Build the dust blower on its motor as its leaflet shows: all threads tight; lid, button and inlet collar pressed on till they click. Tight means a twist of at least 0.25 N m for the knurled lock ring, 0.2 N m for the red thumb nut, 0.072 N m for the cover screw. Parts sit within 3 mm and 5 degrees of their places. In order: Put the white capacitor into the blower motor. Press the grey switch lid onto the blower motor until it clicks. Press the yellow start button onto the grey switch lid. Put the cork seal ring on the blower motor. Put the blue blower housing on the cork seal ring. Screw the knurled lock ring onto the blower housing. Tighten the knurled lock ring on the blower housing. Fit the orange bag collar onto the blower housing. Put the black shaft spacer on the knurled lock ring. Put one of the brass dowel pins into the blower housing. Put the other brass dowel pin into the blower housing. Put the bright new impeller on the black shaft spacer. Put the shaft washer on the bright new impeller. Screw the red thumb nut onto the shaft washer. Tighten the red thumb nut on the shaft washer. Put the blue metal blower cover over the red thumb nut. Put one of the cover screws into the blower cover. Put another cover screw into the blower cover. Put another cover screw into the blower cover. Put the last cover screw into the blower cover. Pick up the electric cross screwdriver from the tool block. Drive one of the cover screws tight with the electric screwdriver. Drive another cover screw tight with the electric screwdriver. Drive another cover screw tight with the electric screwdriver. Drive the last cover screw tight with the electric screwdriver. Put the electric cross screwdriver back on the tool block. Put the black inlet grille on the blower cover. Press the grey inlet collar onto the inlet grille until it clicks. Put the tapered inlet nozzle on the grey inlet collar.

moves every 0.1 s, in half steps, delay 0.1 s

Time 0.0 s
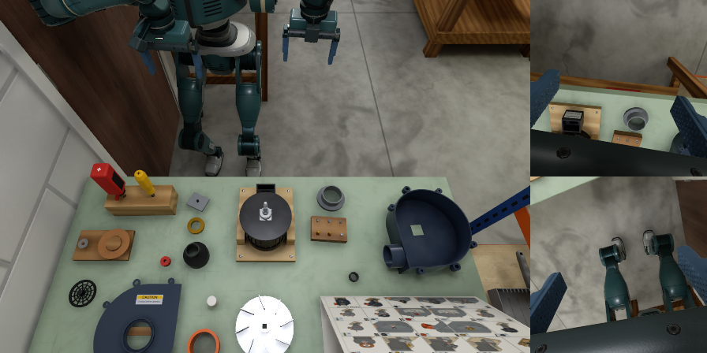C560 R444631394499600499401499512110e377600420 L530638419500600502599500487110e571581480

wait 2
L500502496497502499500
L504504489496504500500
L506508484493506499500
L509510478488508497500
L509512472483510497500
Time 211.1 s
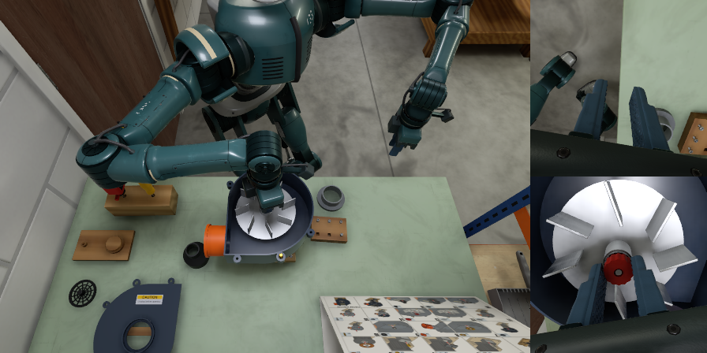C560 R501664322501600499530499405026e425620324 L593679371502600500479500402024e621615440

R498500501500482500514e496496502
R498500501500462500509
R498500501500434500500
R500500500500410500500
R500500500500400500500
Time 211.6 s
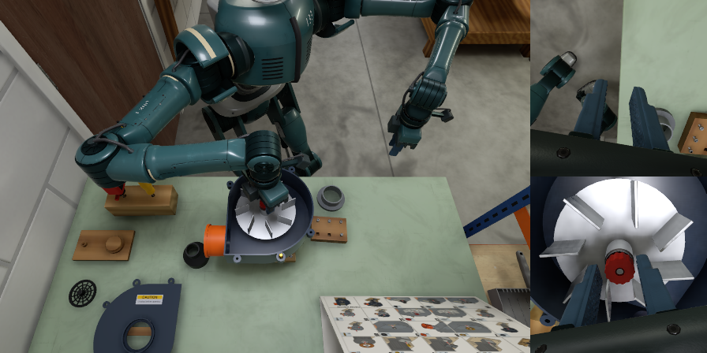C560 R500664323501600500563499422035e425620324 L593679371502600500479500402024e621615440

R500500500500398500500e500498500
R502500499500398500500
R502500499500398500500
R502500499500398500500
R503500501499398498500
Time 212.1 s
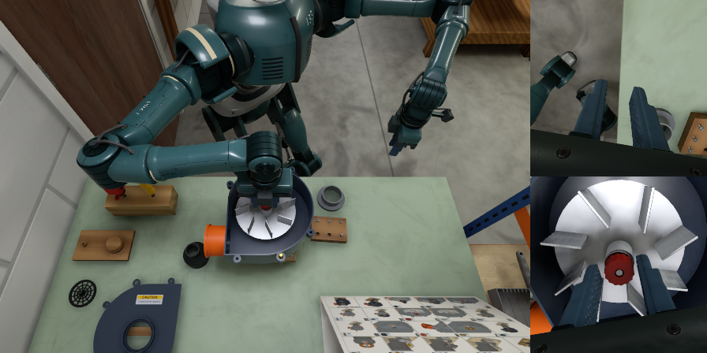C560 R499664323501600501600499509035e425620324 L593679371502600500479500402024e621615440

R500500500499398498500e496498502
R500500500500398500500
R500498500500398500500
R500500500500398500500
R500500500500400500500
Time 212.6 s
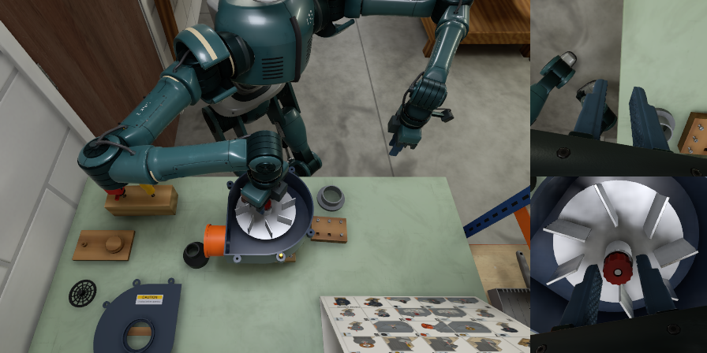C560 R498664322500600501548499588035e425621324 L593679371502600500479500402024e621614440

R500500500500398500500e500500500
R500500500499398498500
R500500500499398498500
R500502500500398500500
R499500498500398500500e498498501
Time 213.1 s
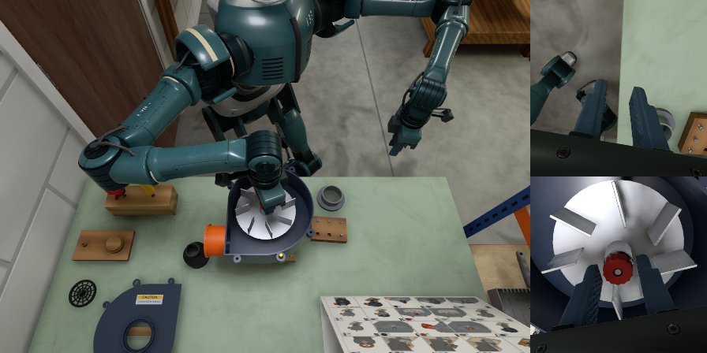C560 R499664321499600500454499589035e425622324 L593679371502600500479500402024e621615440

R500500500500398500500
R500500500500398500500
R498502501498398501500
R500500500500398500500
R500500500500400500500e498496501
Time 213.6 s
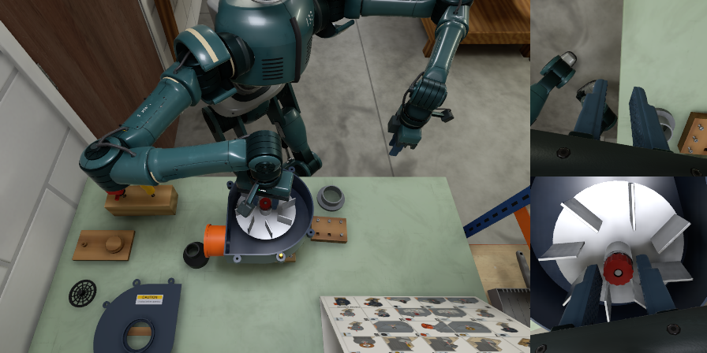C560 R500664320499600499401499511035e425622324 L593679371502600500479500402024e621615440

R499500498500400500500
R500500500500398500500
R500500500500404500500
R500500500500442500500
R500500500500480500500
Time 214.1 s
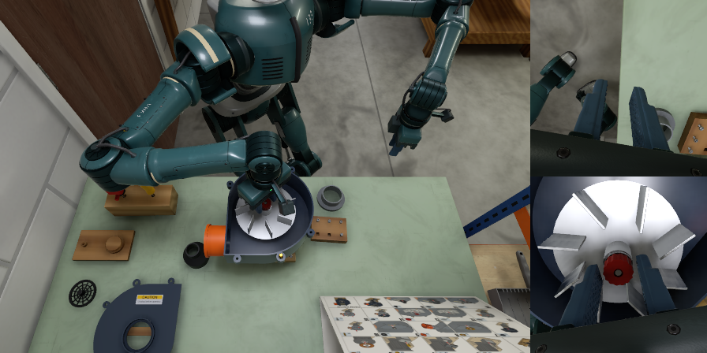C560 R501664321500600499430500429035e425622324 L593679371502600500479500402024e621615440

hold
R500500500500500500480
hold
hold
hold
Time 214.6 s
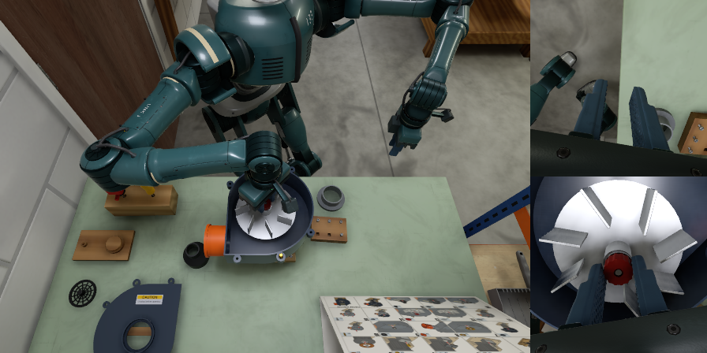C560 R501664321500600499433500426027e425623324 L593679371502600500479500402024e621615440

R500500500500508500500
R500500500500546500500
R498500501500584500500
R498498501500602500500e501492502
R500498500500606500500
